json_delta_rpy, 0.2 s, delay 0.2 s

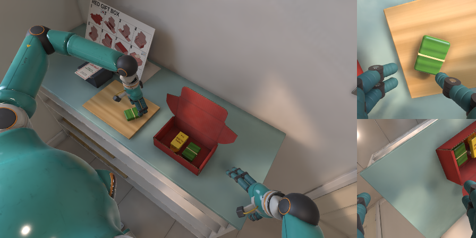R 422 -343 988, 20 36 -91, 34 85 41, 126, tips 0 -75 145, 12 74 147, -12 74 147. L 454 186 916, 5 -1 -100, 16 99 0, 52, tips 0 35 145, 12 -34 147, -12 -34 147. Base. Camera 129 -282 1645, 46 34 -82, 67 -74 7

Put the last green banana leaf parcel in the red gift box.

{"left": {"position": {"x": -1.5, "y": 6.4, "z": -5.5}, "rotation": {"roll": 0.0, "pitch": -0.1, "yaw": -3.9}}}
